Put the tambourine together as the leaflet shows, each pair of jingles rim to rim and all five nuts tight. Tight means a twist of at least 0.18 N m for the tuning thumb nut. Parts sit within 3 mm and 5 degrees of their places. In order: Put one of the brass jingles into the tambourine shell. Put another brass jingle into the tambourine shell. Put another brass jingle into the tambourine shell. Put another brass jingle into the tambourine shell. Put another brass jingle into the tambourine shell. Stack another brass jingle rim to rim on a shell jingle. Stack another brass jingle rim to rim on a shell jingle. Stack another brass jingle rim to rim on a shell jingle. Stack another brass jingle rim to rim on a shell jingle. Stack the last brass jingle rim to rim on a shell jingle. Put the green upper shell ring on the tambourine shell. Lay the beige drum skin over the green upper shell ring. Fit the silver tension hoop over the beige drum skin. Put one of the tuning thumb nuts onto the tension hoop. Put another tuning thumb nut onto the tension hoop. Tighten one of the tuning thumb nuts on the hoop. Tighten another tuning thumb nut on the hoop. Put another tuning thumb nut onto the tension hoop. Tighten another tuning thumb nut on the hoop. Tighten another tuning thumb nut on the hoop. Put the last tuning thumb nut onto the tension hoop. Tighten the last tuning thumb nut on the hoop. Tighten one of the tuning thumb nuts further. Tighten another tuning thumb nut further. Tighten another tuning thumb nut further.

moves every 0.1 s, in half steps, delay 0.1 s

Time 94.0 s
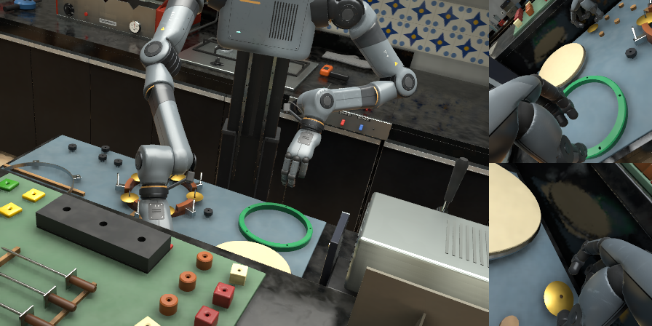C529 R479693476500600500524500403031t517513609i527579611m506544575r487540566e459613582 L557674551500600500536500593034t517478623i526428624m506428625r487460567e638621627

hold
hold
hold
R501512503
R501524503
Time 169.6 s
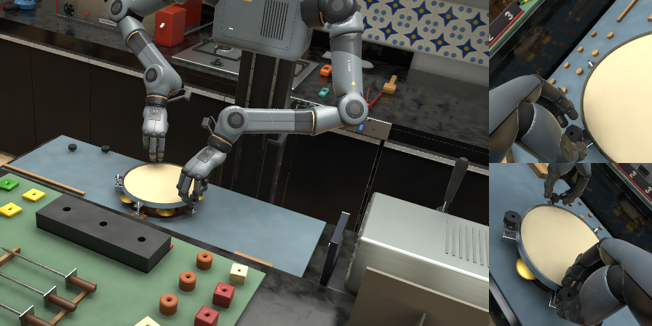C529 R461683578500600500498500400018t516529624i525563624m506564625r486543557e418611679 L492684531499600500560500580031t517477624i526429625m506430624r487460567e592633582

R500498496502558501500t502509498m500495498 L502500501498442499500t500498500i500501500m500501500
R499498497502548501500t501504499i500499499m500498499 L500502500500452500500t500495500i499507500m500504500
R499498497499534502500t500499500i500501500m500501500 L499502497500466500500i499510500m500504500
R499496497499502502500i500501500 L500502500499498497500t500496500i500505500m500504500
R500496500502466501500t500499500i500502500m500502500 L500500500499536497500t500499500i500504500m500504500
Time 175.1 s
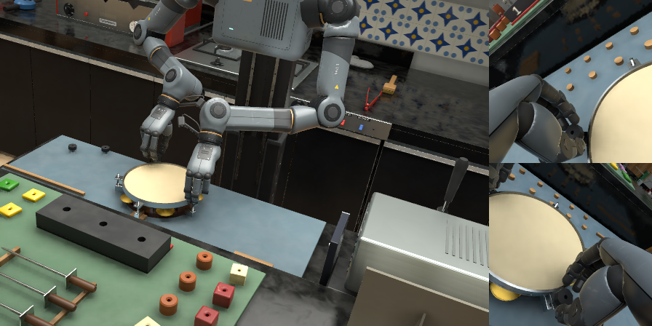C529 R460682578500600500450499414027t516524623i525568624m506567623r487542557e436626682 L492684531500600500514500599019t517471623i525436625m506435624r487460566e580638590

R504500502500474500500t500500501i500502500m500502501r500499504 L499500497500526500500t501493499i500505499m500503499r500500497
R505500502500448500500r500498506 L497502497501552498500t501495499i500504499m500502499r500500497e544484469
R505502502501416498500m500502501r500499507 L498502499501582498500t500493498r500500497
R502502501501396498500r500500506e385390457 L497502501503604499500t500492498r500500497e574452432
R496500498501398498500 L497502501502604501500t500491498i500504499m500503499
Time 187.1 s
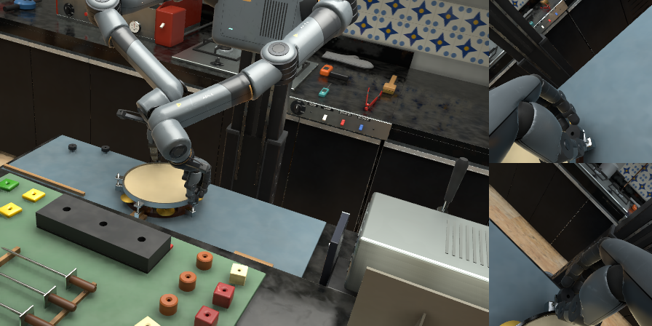C529 R461683578500600500523500597020t516528624i525564624m506565625r487540566e414591613 L493684531500600500458500409021t518474624i525437624m506435624r487458557e538599562

R503500503500612500500t501509497i500496499m500496498r500500497e464484571 L501500503500388500500t500504499i500495500m500496500r500501504
R501500503500616500500t501510498i500495499 L501498503499382502500i500495500r500502506
R503500503500618500500m500496499r500500497 L498498504499382502500t500502499r500502506
R504500502498618499500r500500497e471466584 L499500502499382502500t499500500i500498500m500499500r500501505
R502500501498606499500 L499500502499392502500t500499500r500500504
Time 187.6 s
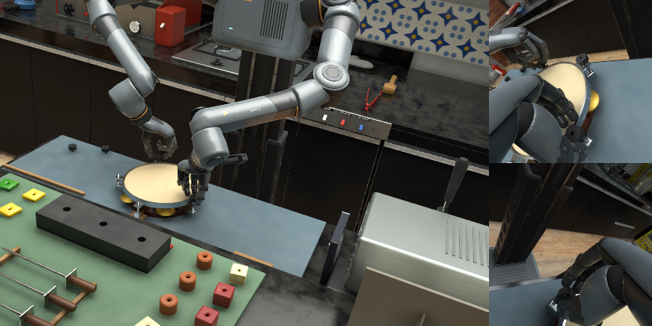C529 R461683578499600501598501520018t516529623i525563624m506564624r487540563e403584636 L493685531502600499564498423031t517478623i526431624m506430624r487460563e579607554

R502500501500584500500r500500497 L500500500500414504500e585508512
R502502501500572500500 L496502498498428504500e561516521
R503502499498568499500t502509498r500501497e499508561 L496504498499432502500e547536537
R503500499498564499500e507540582 L496500498499432502500
R504500500497564501500 L498500499497434501500
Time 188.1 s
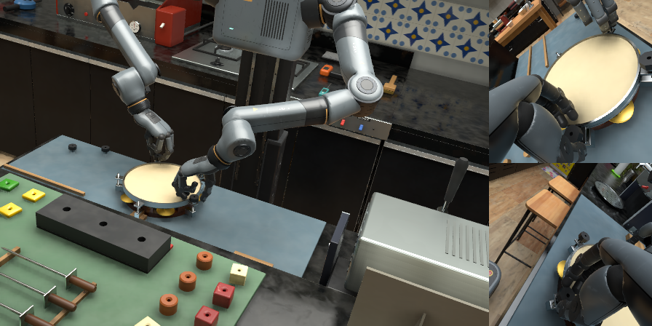C529 R461683578500600501588501452018t516529624i525563625m506564624r487541559e401582648 L493685531501600501599499483031t517477623i526430624m506430624r487460566e594611559

R504500500497564501500r500501499 L498500499497434501500
R507500499497570501500 L497500497497428501500e504566565
R508500497499582502500 L498502495497418501500
R503500497499592502500 L500502496497408501500
R502500496497604501500 L502500496496396500500
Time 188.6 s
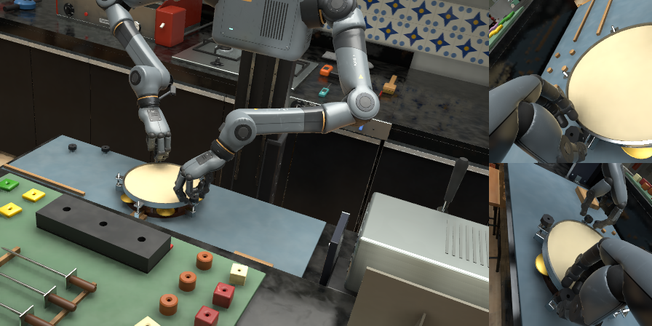C529 R462683579500600501539501408018t516529624i525563624m506564624r487542557e410601672 L492685531500600501587499549031t517477623i526430624m506430624r487460566e597626574

R502500496498612504500t503508498i500497499m500498499 L502500496496388498500t500499500m500502500
R502498496500594504500t501503500i500499500m500499500 L502500496498406499500t500493500i499506500m500504500
R502500496499566502500t500499500i500500499m500501500 L502500496496434498500t500490500i499509500m500504500e449510521
R502502496499516502500t500498500i500501500m500501500 L499502497496484498500t500497500i500503500m500504500
R501502498501468503500t500498500i500502500m500502500 L499502497498532499500t500503500i500503500m500504500
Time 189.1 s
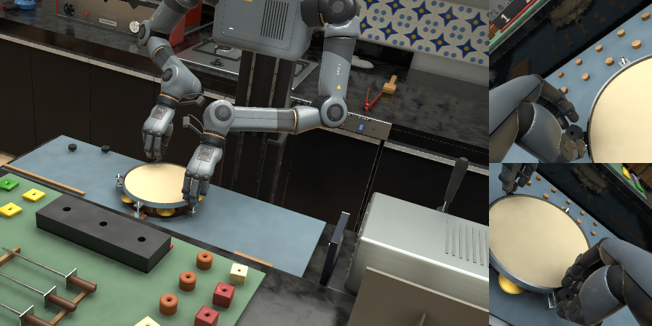C529 R462683579501600500456500410019t515529624i525563624m506565624r487542557e441627685 L492684530499600501520499598022t517473623i525435624m506433624r487460566e581638590

R500502500500426500500t500497500i500503500m500503500 L498502499501574498500i500502500m500504500e561476457
R499502502500398500500t500494500i501506500m500505500r500500501 L499502502501604498500t500497500i500499501m500499500
R499500502500392500500t501496500r500499505e367380436 L499502502501608498500t500492499i500500499m500501499r500500499
R500500500499400497500r500498506 L499502502501602498500t501489498i500502499m500503499r500500497
R497498501500412496500r500498506 L501500498502592501500i500503499m500504499
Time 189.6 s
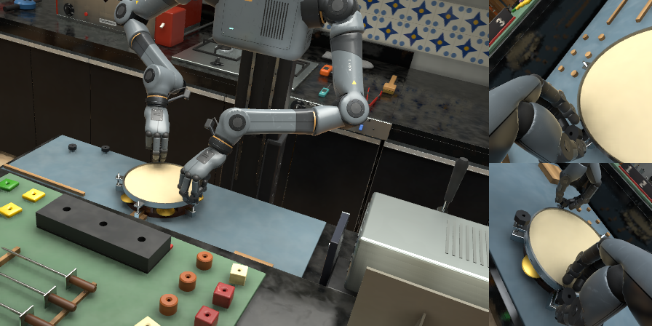C529 R462683579499600500523500403030t516523624i526569624m506570624r487542559e417608678 L492685531501600500577500564021t517473624i525437624m506435624r487460566e595629578

R494498499501424498500r500499505 L501498498504578502500t500490498i500503500m500505499r500500497
R492500499501434498500 L501500498502568501500r500500497
R493500501501436498500 L500500500502566501500m500505498r500500497
R495500502500436500500e489456423 L500500500502566501500t499490497m500504498r500500497
R497500501502432501500 L500500500502568501500r500500497
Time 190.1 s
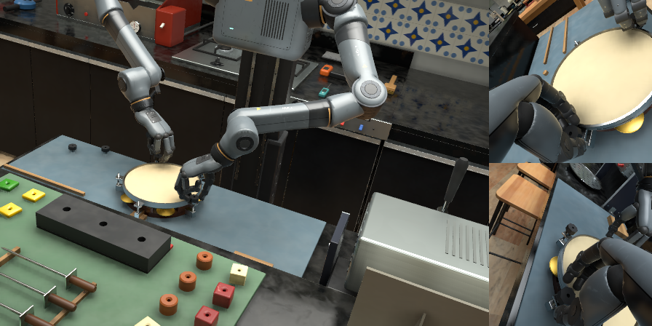C529 R461683579499600499585500447031t517522624i526570624m506571624r487540566e401582649 L493685531500600500600500490019t518472624i525439624m506436624r487460561e594609557

R502498501503430499500 L500500500500570500500
R504496500502420496500 L497498501500580500500
R503498499501402498500 L497498501503598499500i500502499r500499499
R501500498503388499500 L498498499503612499500
R501500498503380499500 L498498499503620499500
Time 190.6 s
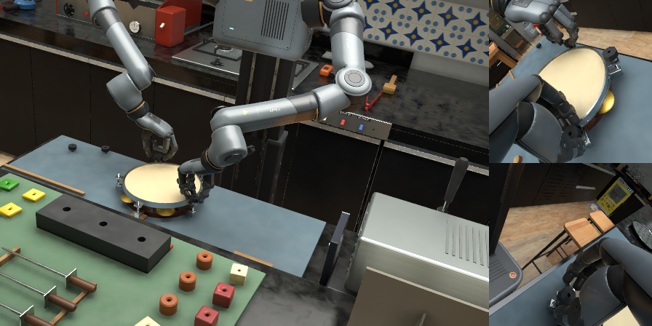C529 R461683579499600499599501511031t517522624i526570624m506571624r487540566e403585637 L494685531500600499572499430018t517472623i525439624m506436624r487460558e580606553

R501500498503380499500e536524411 L497498501503620499500r500499499e349466518
R500498500502380501500 L497496501503620499500
R500498500500390500500t500506499i500496500m500496500 L497496503500610500500t499494499i500501500m500503499
R502498501500414500500t500506499i499491500m500491500 L498496504500584500500t500499500i500501500m500501500r500501501
R502498501501452503500t500505500i500496500m500496500 L498496504501548498500t500501500i500499500m500499500
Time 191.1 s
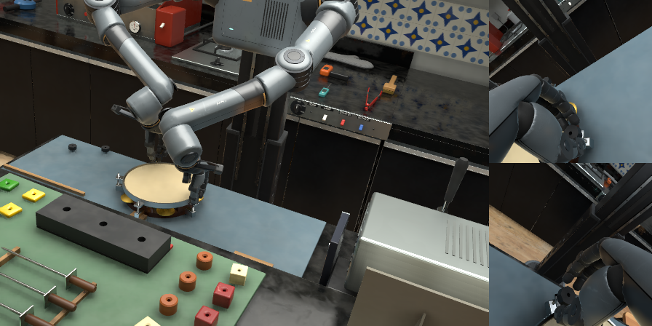C529 R461683578501600499529500596026t517525623i525568624m506568624r487540566e413592614 L494685530499600500464500407019t518472623i525438624m506435624r487458557e539599562

R502500501501502503500t500503500i500495500m500501500 L498496505499498497500t500501500i500498500m500498500
R502500501502550501500t500503500i500501500m500502500e487494520 L498500505498452499500t499502500i500497500m500498500e555502461
R502500501502588501500t501501500i500499500m500497500 L499502502500414500500t499501500i500497500m500497500
R504500502499610502500t501505499i500497499m500495499r500501498 L501502503500392500500t500502500m500497500
R503500503499616502500t501506498i500495498m500494498r500500497e462480579 L501500503499384502500
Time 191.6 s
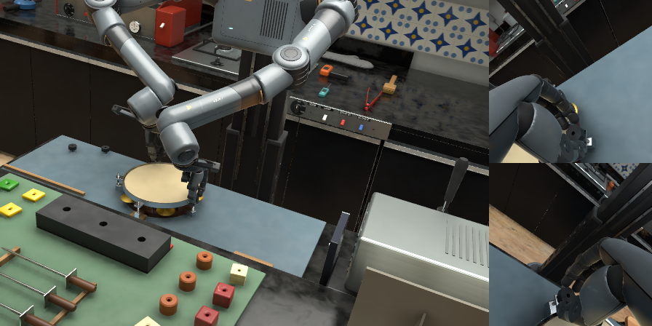C529 R461683578500600500551500586021t516528623i525565625m506567625r487540566e411591619 L493685531501600500487500401025t517476624i525435624m506433624r487459558e547599557

R504500502500616500500t501507498i500495499r500500497 L500498504498382504500t500501500i500497500m500498500r500500504
R504500502498618499500t501508498r500500497 L499498502499382502500i500496500r500501506
R502500501498610499500r500500497 L497500501499388502500t499500500r500501506
R500500500500590500500m500497499r500500497e485466557 L496502500498408504500r500500505
R500500500500576500500r500500497 L496502500498424504500
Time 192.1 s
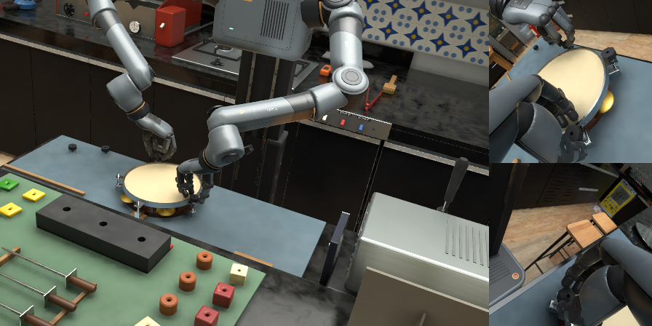C529 R461683579499600501599501486018t517529623i525563625m506564624r487540561e402583643 L493685531502600500587498451030t517477624i526430624m506430624r487460564e588606554

R501500498498570499500e498502558 L497502497499430502500e552530530
R503500499498566499500r500501498e507534578 L497502497499432502500
R504500500497564501500 L496500498498434504500
R504500500497564501500 L496500500497436503500
R507500499497568501500r500501499e543582594 L498502499497430501500e508568565
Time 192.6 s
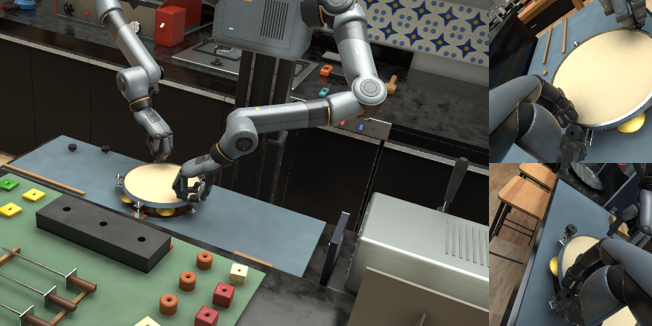C529 R461683579500600501570501429018t516529623i525563625m506564624r487541558e404591662 L492684531500600501599500514031t517477624i526430624m506430624r487460566e598616564

R508500497499582502500t501509498i500494499m500495499 L499502497497416501500
R503500497499596502500 L500502496496406500500
R501500498499606502500t502511498i500496499r500501499 L500500496496394498500
R499500497498612504500t503509498i500497499m500497499 L502500495498388499500t500497500m500502500
R499500497500594504500t501503499i500499499m500499499e631594526 L502500496496406498500t500494500i499506500m500504500e427538555
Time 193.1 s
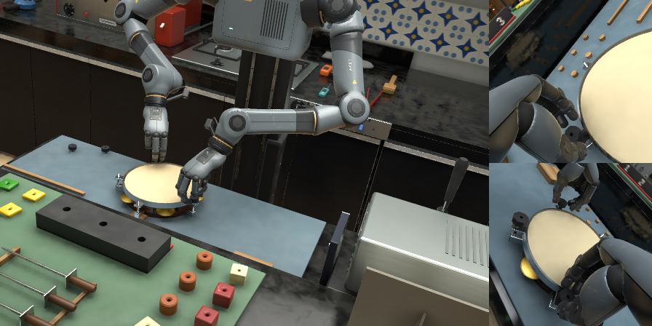C529 R462683578501600501502501400017t515529623i525562625m506563624r486542557e424615682 L492684531500600501562499578031t517477624i526430624m506430624r487460566e592632581

R501500498501568503500t500499500i500499500m500500499r500499501 L502502496496432498500i499509500m500504500
R502502496501538503500t499497500i500501500m500501500 L499504497496462498500t500495500i500503500m500505500
R501502498t500497500m500502500 Lt500500499i500504500m500505500
Rt500497500i500503500m500503500 L498502499m500504500
R500502500500500500500t500495500i501506500m500505500r500500501 Lt501495499i500501500m500500499
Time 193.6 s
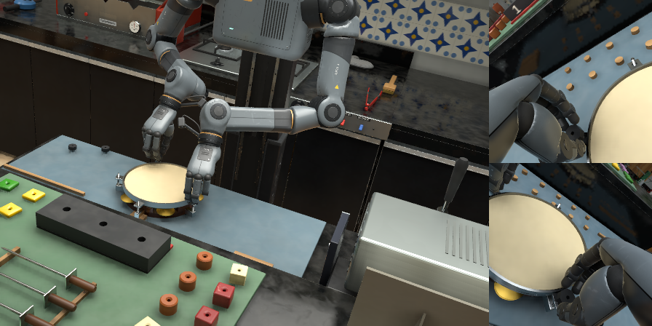C529 R462683578500600500450500413020t515527623i525563625m506565624r487542557e445630686 L492684530499600500513500599021t516474624i525436624m506436624r487460566e580638590

R500500500t501496500i501508500r500499504 Lt501489498i500501499m500500499r500500498
Rt501498500i501505500m500503500r500498506 Lr500500497
Rt501500500r500499506 Li500502499m500501499
R501500498500498500500r500500505 L499500497500502500500t501490498i500503499m500503499r500500497
R501502498500478500500r500500503 L499500497501522498500t501490498i500504499m500504499r500500497
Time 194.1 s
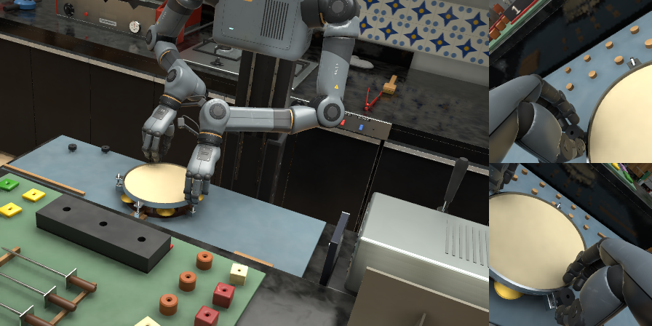C529 R462683579500600500450500414031t516523623i526571625m506570624r487540563e445630686 L492685530500600500513500599019t516472623i525437624m506436624r487460564e579638590

R500502500500454500500 L499500497501546498500
R499502502500424500500r500500501e392430491 L498502499502578501500m500503499r500500497e565474457
R499502502501398498500 L497502501502604501500
R498500499501392498500 L497502501500608500500r500499497
R496500498499400497500 L499502502502602501500
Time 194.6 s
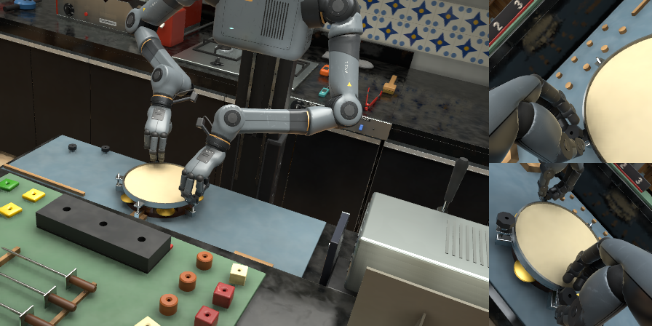C529 R462683579499600500503500400031t516523623i526571625m506570624r487540567e424615682 L492684531501600500563500577018t516472623i525438624m506436624r487459559e592633581

R496500500500412496500 L499502502503592499500
R493498501501424498500 L499500502502578501500r500499499
R491498500501432498500 L499500502504570502500
R493500501501436498500 L499502502503566499500
R493500501501434498500 L499502502503568499500
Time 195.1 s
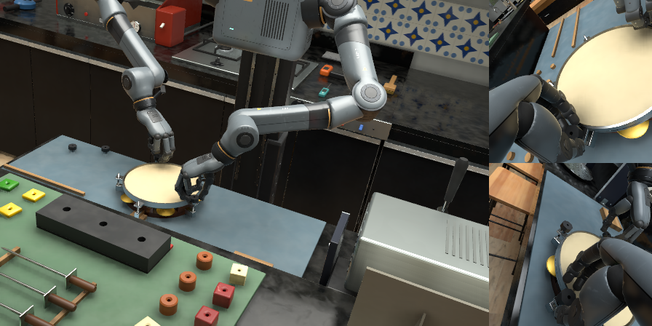C529 R462683579499600500575500434031t516523623i526571625m506570624r487540567e403588658 L493684531500600500600500507018t516472624i525438624m506437624r487458557e597614562

R496498500503430499500 L501500503503572499500
R500498500503428499500 L498500504502572501500
R502498501501418498500 L498500504504582502500
R502498501501398498500 L501500503503602499500
R501498498501386498500 L501500503503616499500
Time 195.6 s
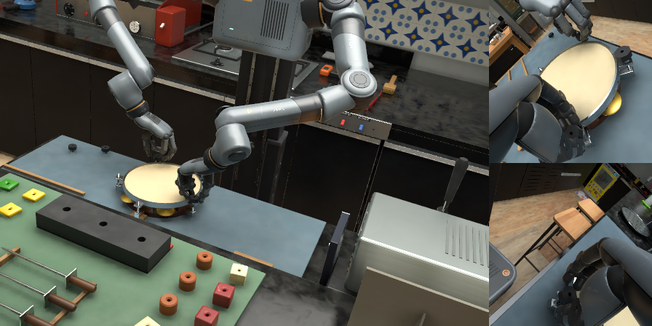C529 R461683579499600499600501495031t516523623i526571625m506570624r487540567e402584641 L493685531500600499582499443018t517472624i525438624m506437624r487458557e584606554

R499500497503382499500 L499500502503620499500
R499500497503380499500e536522411 L499498502503620499500
R501498498502380501500 L499498502503618499500
R501498498501396503500t501505500i500495500m500495500 L501498503501604498500t500495499i500502500m500501500
R500498500502422501500t501509500m500491500 L500496504499580497500t500501500i500501500m500501500
